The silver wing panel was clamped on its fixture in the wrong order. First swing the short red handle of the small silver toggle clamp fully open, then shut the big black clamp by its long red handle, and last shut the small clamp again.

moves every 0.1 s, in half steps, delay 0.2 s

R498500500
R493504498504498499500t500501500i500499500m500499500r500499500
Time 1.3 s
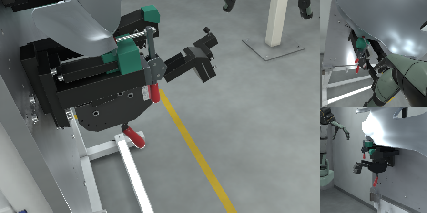C542 R536565370500600500409500542096t515488623i521606624m504606625r487607622e563532343

R488514493510496500500t500501500r500499500
R480524486518494500500t500502500i500499500r500498500
R475532481522492499500t500502501i500498501m500497500r500497500
R473536480526490498500
R471538480528490497500t500502501i500497501m500499500r500500499
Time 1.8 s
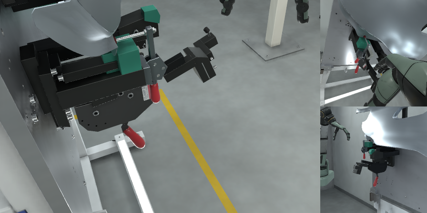C542 R534567369500600504409498540096t515490623i521604624m504605625r487605622e562534341

R467540481531488499500t500503500i500497500m500498500r500498500
R466542479533488498500t500505501i500499500m500499500r500496500
R464544480535486500500t500514502i500495501m500495500
R464546478537486499500t500502500i500498500m500497500
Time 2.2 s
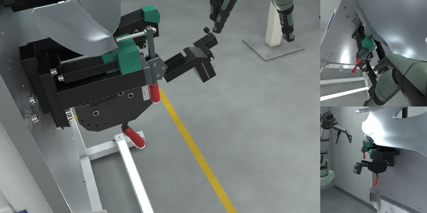C542 R530573366501598520406494535095t515492624i521601626m504603625r488603621e559542332

R462548478539486499500i500497500m500499500r500497500
R461548476541486498500t500505500i500496500m500498500r500495500
R459548477541484498500t500499499i500500499r500498500
R460548479541484498500t500501500i500498500m500495500r500498500
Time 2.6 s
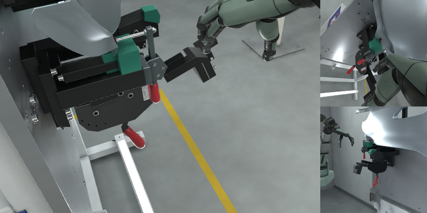C542 R524581364499592540404488525085t515498625i521597626m504599625r488599621e555553322

R458548481543484498500t500500499i500497500m500495500r500497500
R459546483543484498500t500501500i500498500m500499500
R459544483543484498500t500513501i500493501m500497500r500496500
R459542485543484498500t500501500i500500499m500498500r500498500
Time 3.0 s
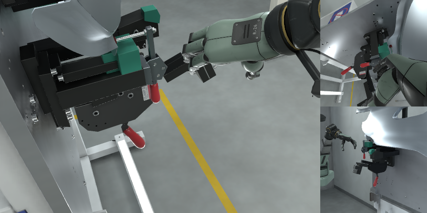C542 R517588361495580560402485513080t515500625i521594626m504595625r488595621e552566312

R460540487543484498500t500502500i500497500m500495500r500496500
R460540489543484498500t500499499i500498499m500495500r500496500
R461538491543484498500t500502499i500495500m500495500r500495500
R463536492543484498500t500503500i500495500m500495500
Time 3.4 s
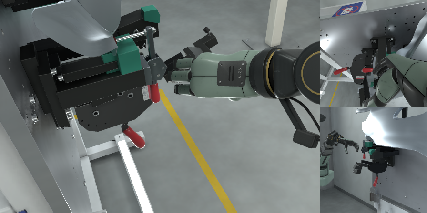C542 R511595359490563577401485500072t515505625i521591625m504592625r488591621e549580304

R463532492541484498500i500498500m500499500r500496500
R464530494539486499500t500512500i500493500m500497500r500496500
R466526496537486499500t500501500i500498500m500498500r500499500
R467524498537486499500t500502500i500497500m500495500r500498500
